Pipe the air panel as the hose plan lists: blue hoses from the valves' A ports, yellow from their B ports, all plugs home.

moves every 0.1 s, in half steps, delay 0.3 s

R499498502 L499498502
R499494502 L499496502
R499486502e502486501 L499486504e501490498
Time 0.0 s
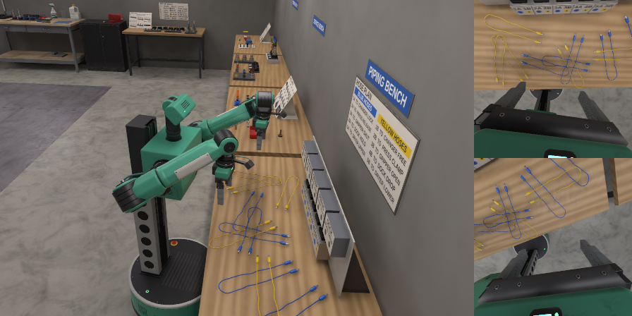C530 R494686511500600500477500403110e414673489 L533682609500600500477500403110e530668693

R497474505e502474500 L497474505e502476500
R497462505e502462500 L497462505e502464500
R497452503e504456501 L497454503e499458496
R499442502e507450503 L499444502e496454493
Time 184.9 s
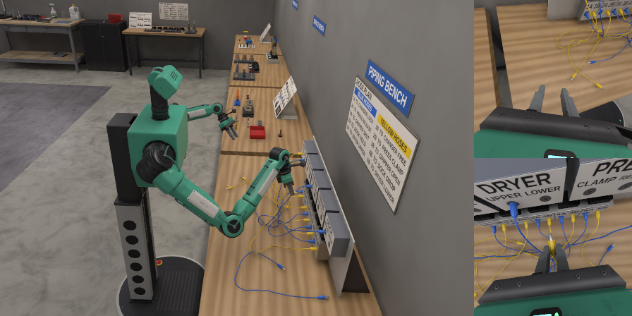C530 R579735585537593498497499400013e502736534 L505740738555579472455500410033e385719744

R516504494
R504500496
hold
hold
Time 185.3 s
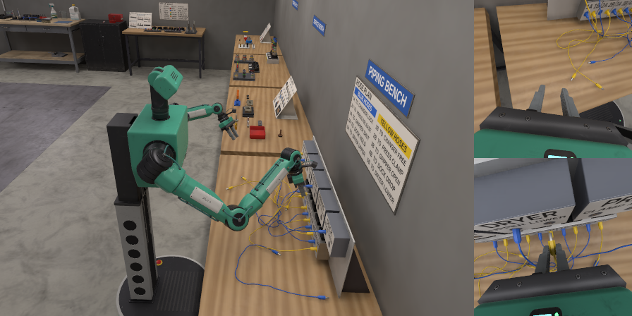C530 R587737585537593499497500400013e504733535 L505740737555579472455500410033e385719744

hold
R500498498
R502498498
R504498498
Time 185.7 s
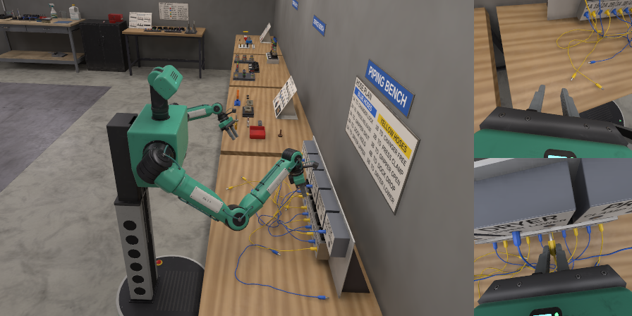C530 R588737585538593499498500400013e504733535 L505740737555579472455500410033e385719744

R506500496
R508500496
R510498498
R510496498
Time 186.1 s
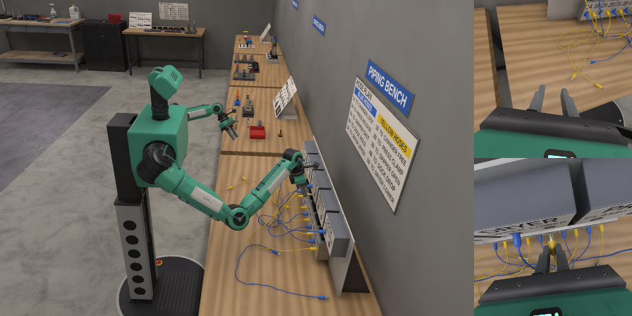C530 R589737585538593499498500400013e505732536 L505740737555579472455500410033e385719744

R510496498
R508498498
R508498498
R510498498
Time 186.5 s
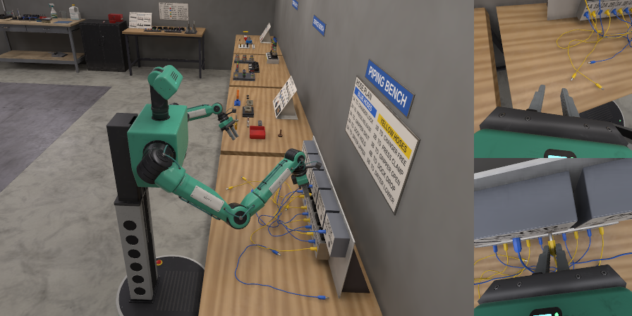C530 R592737585538593499497500400013e506731536 L505740737555579472455500411033e385719744

R510498498
R512498498
R512498498
R512500498
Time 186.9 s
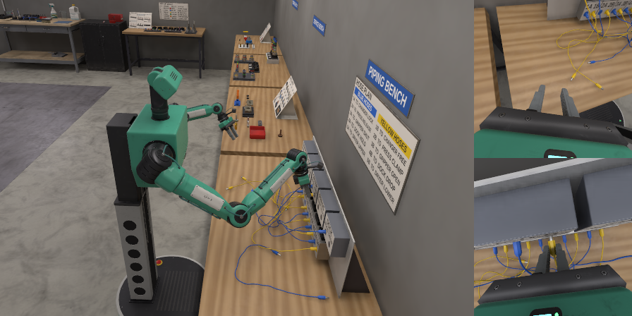C530 R594737585537593499498500400013e507729537 L505740737555579472455500410033e385719744

R516500498
R518500498
R518498498
R500500498500500500500
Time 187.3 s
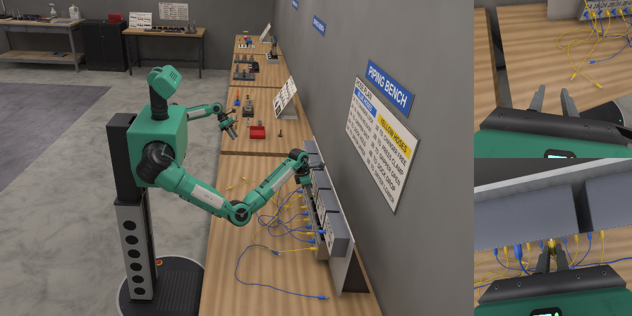C530 R595737585537593499498499400013e507728537 L505740737555579472455500411033e385719744

R500500498500500498500
hold
hold
hold
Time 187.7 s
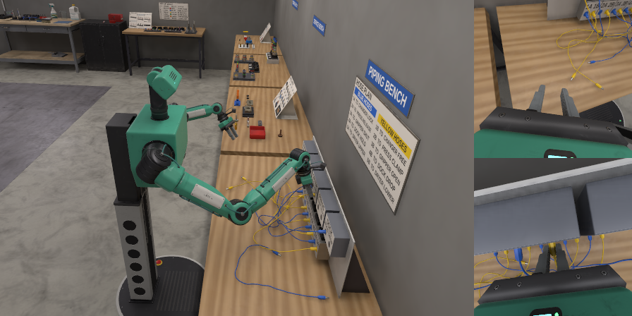C530 R595737585536593498498499400013e508728538 L506740737555579472455500411033e385719744

hold
R498498498
hold
hold
hold
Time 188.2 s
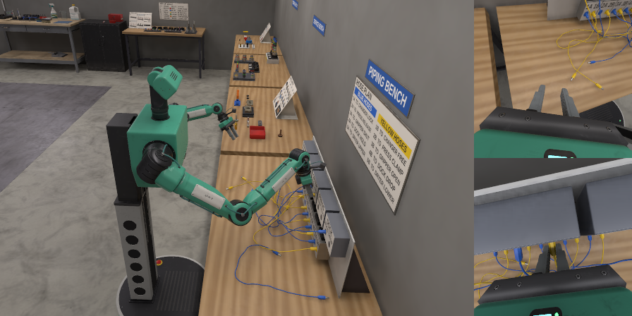C530 R595737585537593498498499400013e508728538 L505740737555579472455500410033e385719744

R498498498500500500520
hold
hold
hold
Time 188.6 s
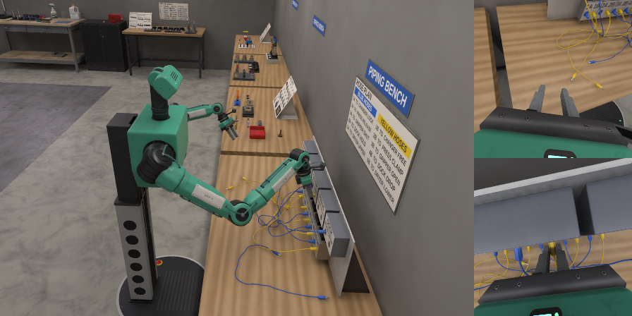C530 R595737585537593498498499400016e508728538 L505740737555579472455500410033e385719744

hold
R490494498502500498500
R480486500
R468478501
R458472499
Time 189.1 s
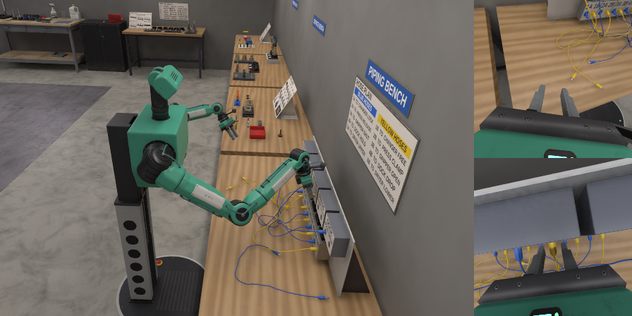C530 R595737585537593498498499400033e507728537 L505740737555579472455500410033e385719744

R454472499
R458474499
R468480499
R476484498
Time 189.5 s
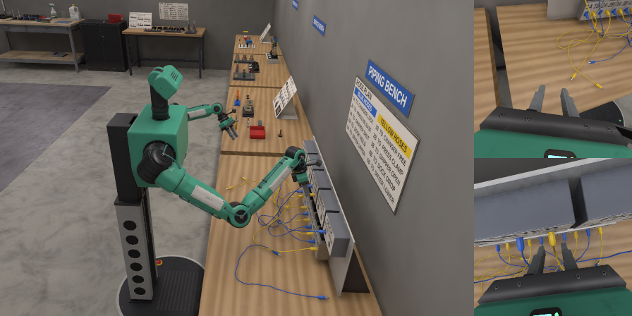C530 R588732585538593499498500400033e506731536 L505740737555579472455500411033e385719744

R484490498
hold
hold
hold
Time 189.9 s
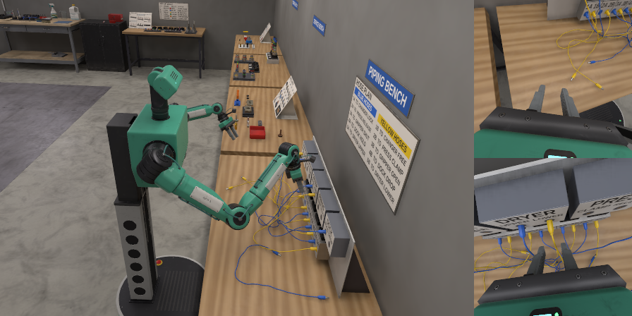C530 R582728585538593499498500400033e505732536 L505740737555579472455500411033e385719744

R490504484500506498467
R479510470500512498500
R467520451500520498500
R457530437500526498500
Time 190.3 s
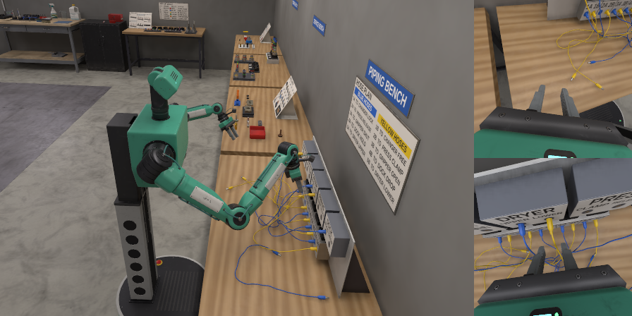C530 R581729584538593498496500400028e504733535 L506740737555579472455500411033e385719744

R447544423500532498500e457542441
R440554413500536498500e452532413
R438562407498538498500e446530405
R438570407498538498500e437534419
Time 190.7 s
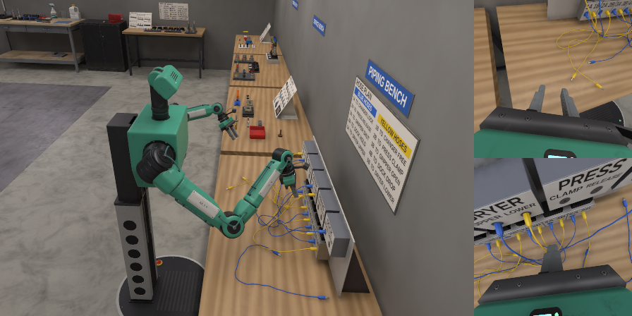C530 R573735572538592492478500402000e497741526 L505740737555579472455500411033e385719744

R445584421500534498500e427542441
R455592437500528498500e425542457
R465592453498522500500
R471586460498516500500
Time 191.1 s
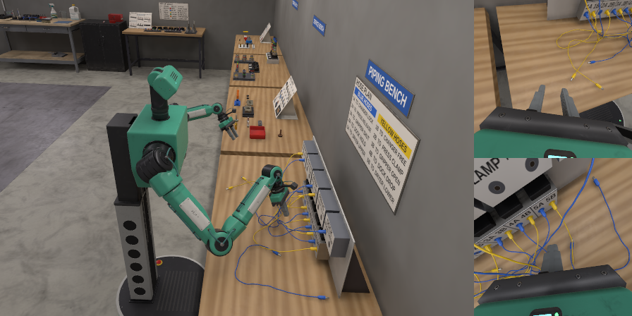C530 R561751553537591481453500412000e483748509 L505740737555579472455500411033e385719744

R479576470500512500500
R486562476500508500500
R490546486500504500500
R492532492500502498500
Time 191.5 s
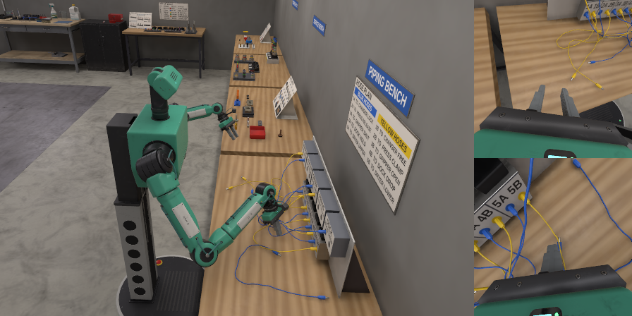C530 R556769545534591475442500419000e471755504 L505740737555579472455500411033e385719744

R496516496500502498500
hold
hold
hold
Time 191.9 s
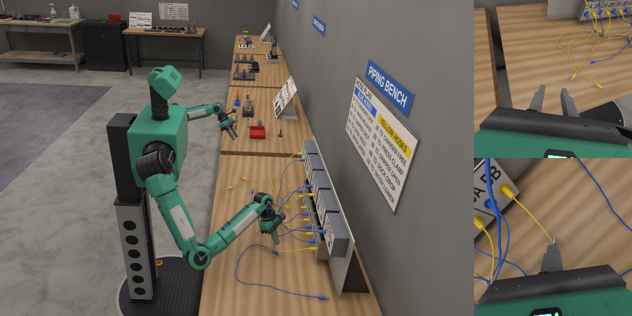C530 R554777543534591474439500420000e466757503 L505740737555579472455500411033e385719744

R498498498500500500533
hold
hold
hold
hold
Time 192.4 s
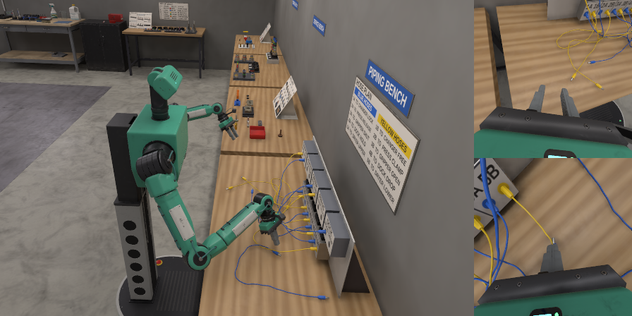C530 R554777543534591474439500420021e466757503 L505740737555579472455500411033e385719744

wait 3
R496512500500502500500
R496526502500504500500
R496538504500506500500
R496544504500506500500e490506506
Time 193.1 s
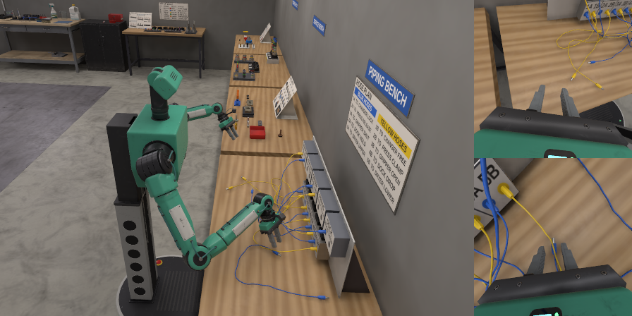C530 R554779543533591474439500421033e466758503 L505740737555579472455500411033e385719744

R496544504
R496538500500502500500
R496530500502502500500
R496520500
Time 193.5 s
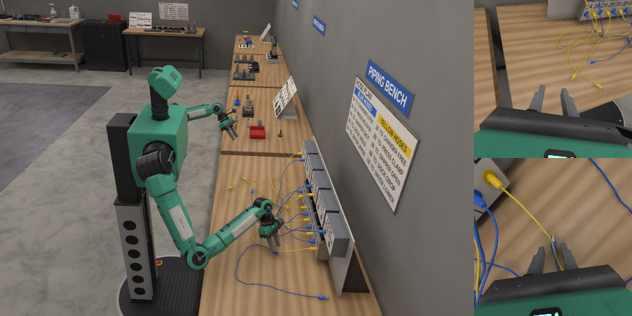C530 R554787544532591473436500423033e464759505 L505740737555579472455500411033e385719744

hold
R498502498
R498502498500500500500
hold
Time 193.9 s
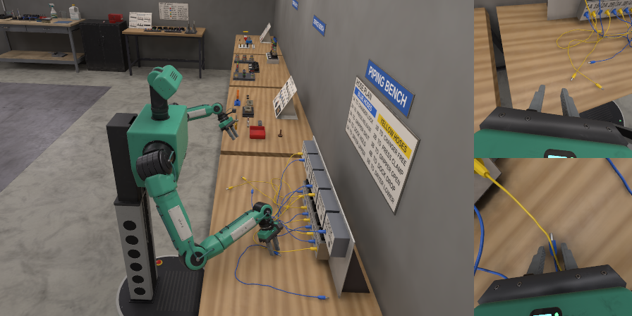C530 R553791544532591473435500424033e462760505 L505740737555579472455500410033e385719744

R498502498500500500467
hold
hold
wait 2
R496494500504500506500
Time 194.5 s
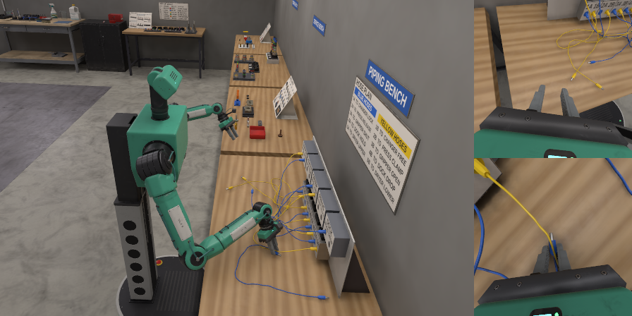C530 R553791544532591473435500424013e462760505 L505740737555579472455500410033e385719744

R492486502510500512500
R490470504516500518500
R488458508522500524500
R484446512529500532500
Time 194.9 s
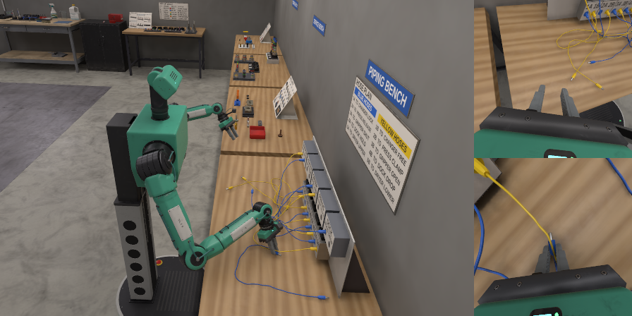C530 R553791545530592475435500424013e463760506 L505740737555579472455500410033e385719744

R482438514533500537500e544482517
R488418522531496533500e564458485
R497404530522494522500e577428445
R506404528504494496500e569422433
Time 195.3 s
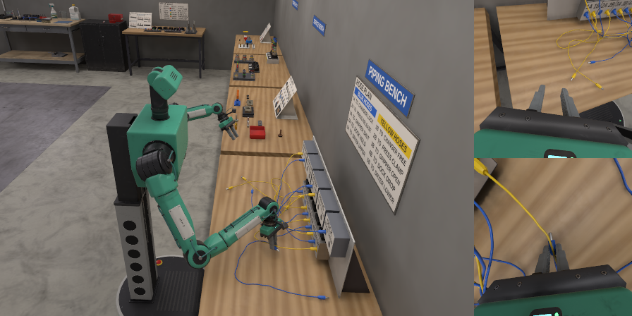C530 R550781547511599491435501424013e469758509 L505740737555579472455500411033e385719744

R512416526486494472500e551430445
R514428524475494458500e541436455
R516434526473494454500e543432461
R523438544483490458500e546444485
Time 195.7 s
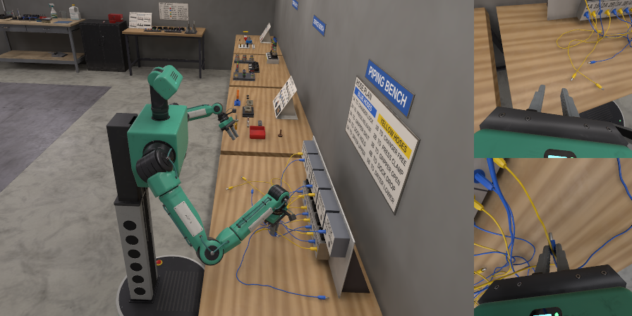C530 R551763553504600501439503421013e483743498 L506740737555579472455500411033e385719744

R527440570493482464500e544464517
R530446598506476474500e543484545
R530452614516472484500e541492559
R530458621520470490500e537494565
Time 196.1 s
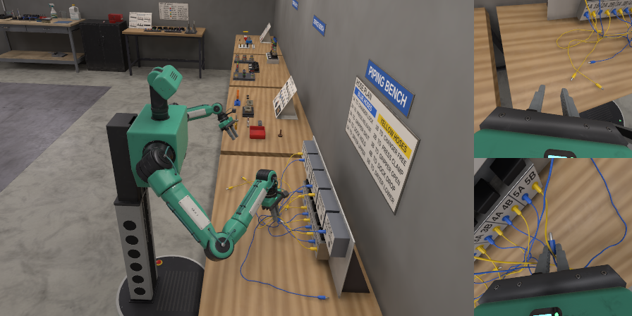C530 R555749561535593487446509416013e492732495 L505740737555579472455500410033e385719744

R530464625522468490500e533494565
R530472627524468492500
R528484628524468494500
R526512618522470494500e503520568
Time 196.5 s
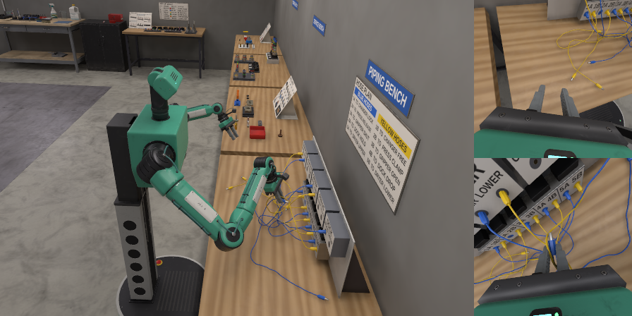C530 R562740586547588505465523409013e500730509 L506740737555579472455500410033e385719744

R522546600520474496500e489534558
R515582572516482498500e475544538
R511606550512486498500e468544523
R511616536508490498500e468540517
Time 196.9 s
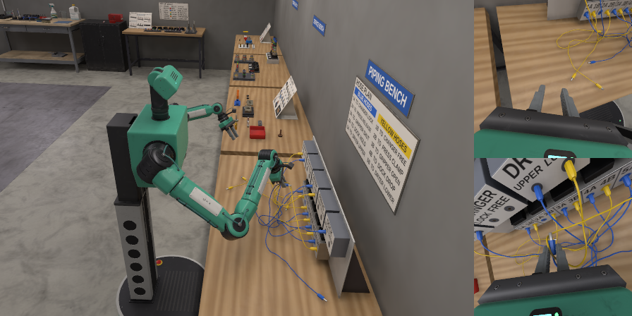C530 R568740612546584529487538409013e502734523 L506740737555579472455500410033e385719744

R515612530508492498500
R536592519506494500500
R558566507502496500500
R564546501
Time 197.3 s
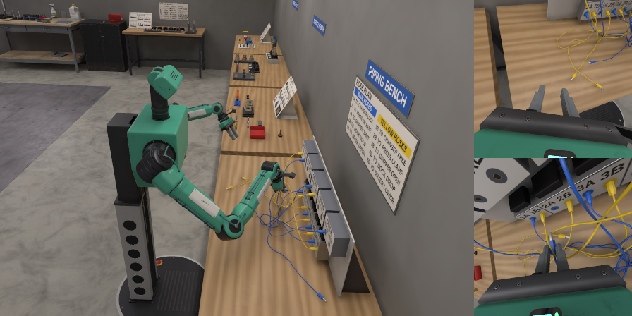C530 R572765624544581540496546411013e496742527 L505740737555579472455500410033e385719744

R556532497
R542520497
R528512496502500500500
R514506498
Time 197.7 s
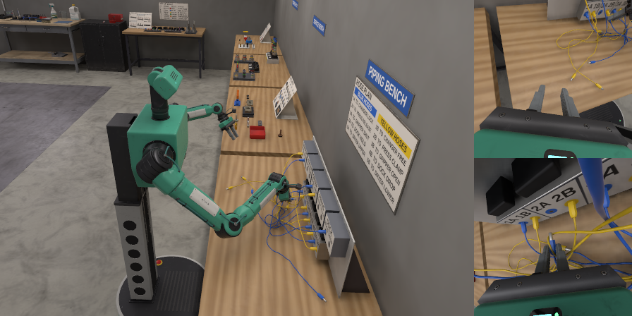C530 R583775625543580541498546411013e498740534 L506740737555579472455500410033e385719744

R504502498
hold
hold
R486498496496510504500
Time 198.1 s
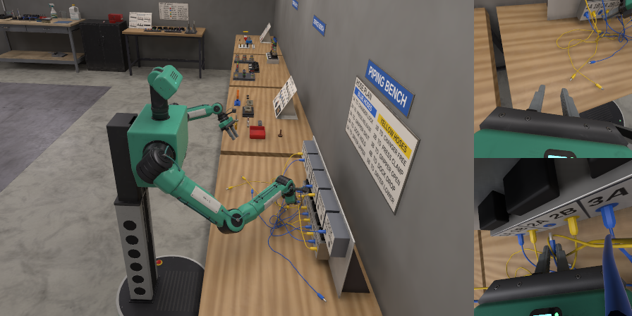C530 R589777625543580542498547412013e499739536 L505740737555579472455500411033e385719744

R472494494492520508500
R456490493488530514500
R448488491486538518500e502498518
R450488489486542522500e504494528
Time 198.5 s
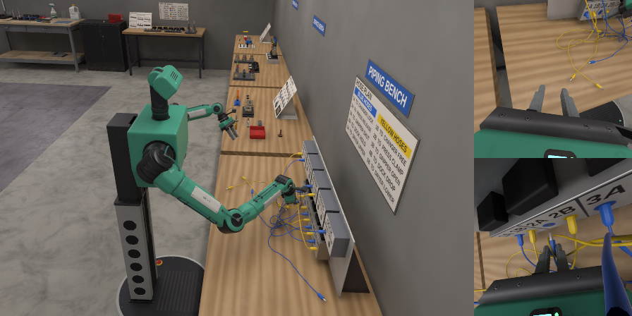C530 R586777625544582537491544411013e499739537 L505740737555579472455500410033e385719744

R458490489488542524500e505494536
R466492489492544526500
R472492488494546526500
R474492488496546526500
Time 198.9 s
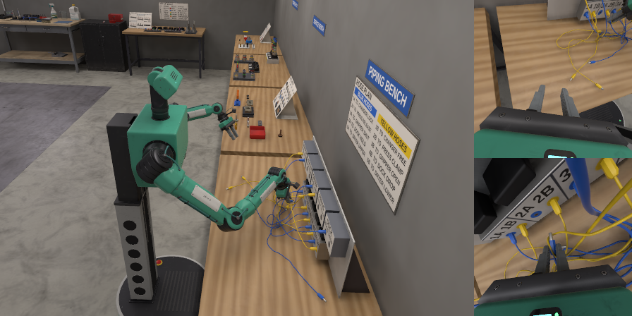C530 R577774623539591517461533414013e499739541 L505740737555579472455500410033e385719744

R476492490498546526500
R476494490502544526500
R478494492504540524500
R482496492504532518500
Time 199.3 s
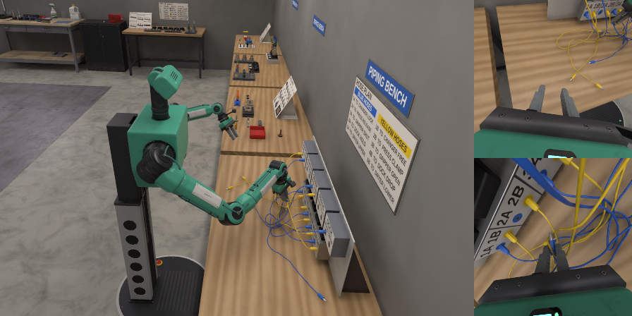C530 R572773622524597504430520431013e500738550 L505740737555579472455500411033e385719744

R486496494502524512500
R488498496502514508500
hold
hold
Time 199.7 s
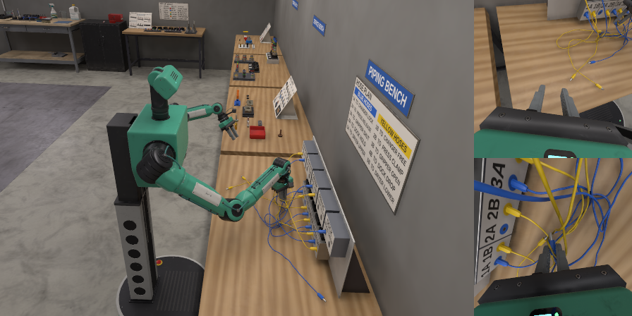C530 R569772621512599502414511451013e499737554 L505740737555579472455500411033e385719744

hold
hold
hold
R496500494492508496500
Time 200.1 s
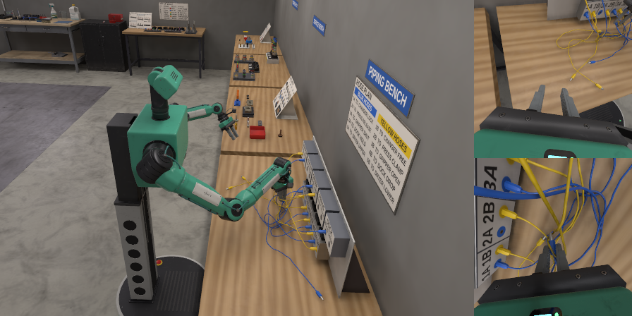C530 R569772621511599502413511452013e499737554 L505740737555579472455500410033e385719744

R494500490482518494500
R490498486472526492500
R486498482464534493500e511478534
R486498482460540495500
R488496480460542499500
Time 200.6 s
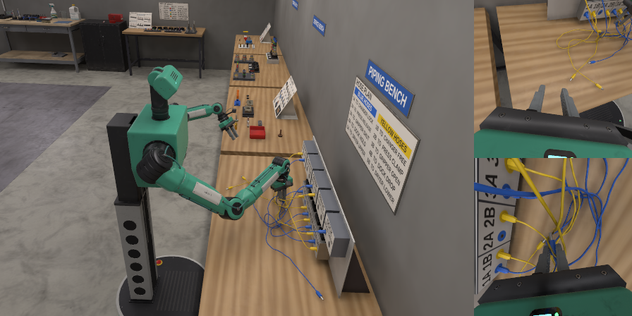C530 R568772619514598489409509460013e499736557 L505740737555579472455500410033e385719744

R488494484470542503500
R492494486480540504500
R494496490486532504500
R494496492492524504500
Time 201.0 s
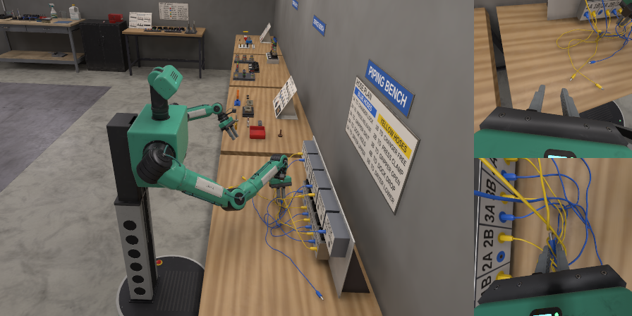C530 R567771616508592461401503486013e501729567 L506740737555579472455500410033e385719744

R494498494504514502500
R494502496516504500500
R494506496528500500500
R496506498536500499500
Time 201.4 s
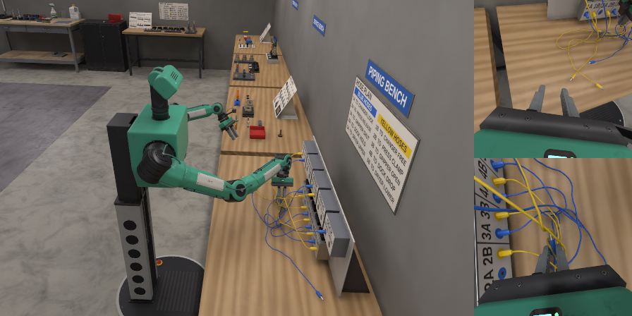C530 R567770615499590456400500503013e502725572 L506740737555579472455500410033e385719744

R498506500542500499500
R496506500544500499500e483540454
R496506500540500499500
R496504500534500499500
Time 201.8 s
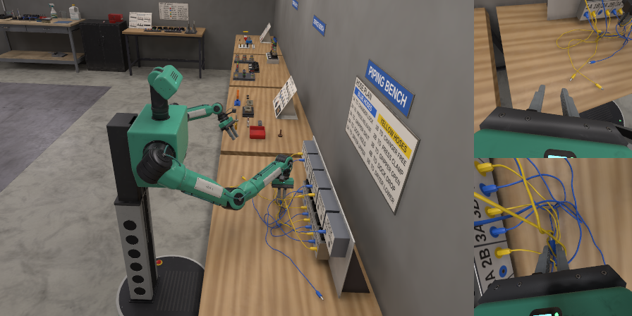C530 R567771615500598478400500502013e500733564 L505740737555579472455500411033e385719744

R496504502526500500500
R496504500518502500500
R496502500510502500500
hold
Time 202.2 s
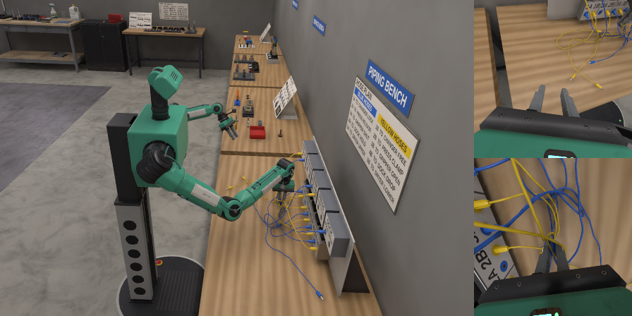C530 R566772616500600503400500502013e496740557 L505740737555579472455500411033e385719744

hold
R496502498
R494502498500500500500
R490498496496494500500
R484492492490486500500
R478484486484476500500
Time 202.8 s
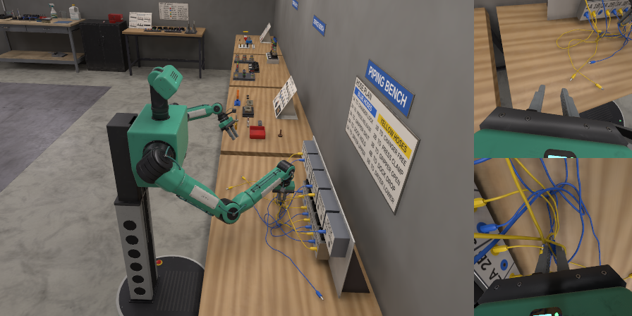C530 R567772616500600507400500502013e495741556 L505740737555579472455500410033e385719744

R472478482480466498500
R466472479476460496500
R464468475472456494500e518486472
R466466477472454490500e535468449
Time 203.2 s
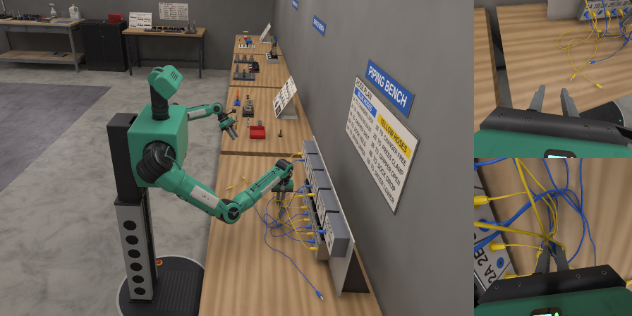C530 R563770614501600499401501488013e496740554 L505740737555579472455500410033e385719744

R470466475474454490500e547450431
R469472467478452490500e547444419
R471480458484448492500e537446413
R471488450490446494500e528446406
